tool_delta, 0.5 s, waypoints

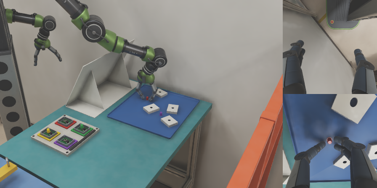R 35 812 1358, 6 100 -6, 96 -7 -28, 21, tips 0 -20 146, 12 18 147, -12 18 146. L -560 750 1673, 12 99 3, -96 12 -25, 126, tips 0 75 145, 12 -74 147, -12 -74 147. Base. Camera 1695, 0 50 86, 100 -1 0

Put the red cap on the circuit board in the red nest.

R500500500500500500486t500507499i500495499m500495500 L500500500 B500500500
